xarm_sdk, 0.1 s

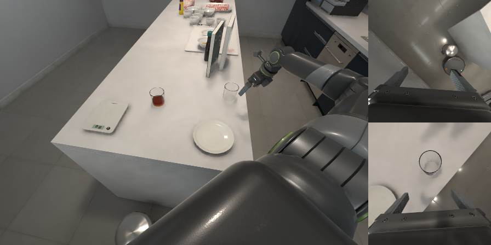R 440 -668 152, 34 0 -94, 0 -100 0, 110. L 471 640 481, 0 0 -100, 0 -100 0, 110. Camera 118 -45 638, 52 -37 -77, -57 -82 0
right.set_servo_cartesian([440.0, -668.0, 151.8, 180.0, -19.8, 0.0])
right.set_gripper_position(850)
left.set_servo_cartesian([470.6, 639.9, 480.5, -180.0, 0.1, 0.0])
left.set_gripper_position(850)

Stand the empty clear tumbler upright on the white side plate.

right.set_servo_cartesian([447.9, -668.4, 150.2, 180.0, -19.8, 0.0])
left.set_servo_cartesian([470.5, 639.8, 480.6, -180.0, 0.0, 0.0])
